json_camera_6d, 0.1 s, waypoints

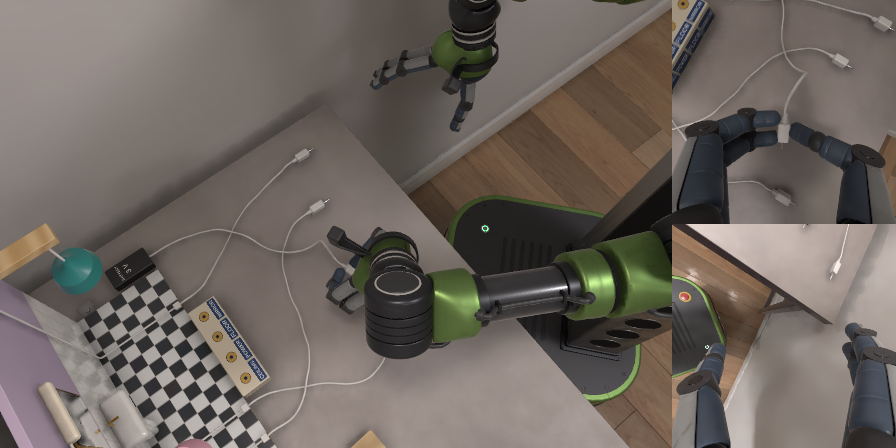R 131 -195 963, -45 42 79, -86 -45 -25, 126, tips 0 -75 146, 12 74 147, -12 74 147. L 17 68 878, -38 13 92, 50 -80 32, 8, tips 0 13 129, 12 -12 131, -12 -12 131. Camera 1684, -2 -38 -92
{"right": {"position": [0.131, -0.195, 0.963], "rotation": [-0.252, 0.790, -0.559, -0.859, -0.449, -0.247], "gripper": 0.126, "thumb": [0.000, -0.075, 0.146], "index": [0.012, 0.074, 0.147], "middle": [-0.012, 0.074, 0.147]}, "left": {"position": [0.017, 0.068, 0.878], "rotation": [-0.776, -0.585, -0.237, 0.504, -0.800, 0.325], "gripper": 0.008, "thumb": [0.000, 0.013, 0.129], "index": [0.012, -0.012, 0.131], "middle": [-0.012, -0.012, 0.131]}}

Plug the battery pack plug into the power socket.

{"right": {"position": [0.131, -0.194, 0.963], "rotation": [-0.254, 0.790, -0.558, -0.861, -0.448, -0.242], "gripper": 0.126, "thumb": [0.000, -0.075, 0.146], "index": [0.012, 0.074, 0.147], "middle": [-0.012, 0.074, 0.147]}, "left": {"position": [-0.008, 0.077, 0.855], "rotation": [-0.754, -0.508, -0.416, 0.379, -0.854, 0.355], "gripper": 0.000, "thumb": [0.000, 0.009, 0.128], "index": [0.012, -0.009, 0.129], "middle": [-0.012, -0.010, 0.130]}}
